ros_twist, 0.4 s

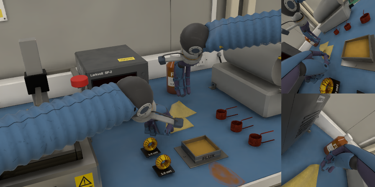R 921 -123 46, 0 -1 -100, 97 -26 0, 0, tips 14 40 143, 24 47 143, 5 47 143, -10 46 138. L 732 47 5, 7 -6 -100, -76 64 -10, 0, tips 35 -90 107, 31 -120 141, 6 -31 68, -9 -29 62. Camera 144 291 463, 86 -29 -43, -35 -94 -5

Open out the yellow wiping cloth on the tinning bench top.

right_twist: {linear: {x: -0.011, y: 0.028, z: -0.028}, angular: {x: 0.00, y: 0.00, z: 0.00}}
right_gripper: {position: 0.000}
right_thumb: {thumb_x: -0.001, thumb_y: 0.000, thumb_z: 0.000}
right_index: {index_x: 0.000, index_y: 0.000, index_z: 0.000}
right_middle: {middle_x: 0.000, middle_y: 0.000, middle_z: 0.000}
right_ring: {ring_x: 0.000, ring_y: 0.000, ring_z: 0.000}
left_twist: {linear: {x: 0.008, y: 0.053, z: 0.002}, angular: {x: 0.00, y: 0.00, z: 0.00}}
left_gripper: {position: 0.000}
left_thumb: {thumb_x: 0.000, thumb_y: 0.000, thumb_z: 0.000}
left_index: {index_x: -0.003, index_y: 0.002, index_z: 0.000}
left_middle: {middle_x: 0.000, middle_y: 0.000, middle_z: 0.000}
left_ring: {ring_x: 0.000, ring_y: 0.000, ring_z: 0.000}
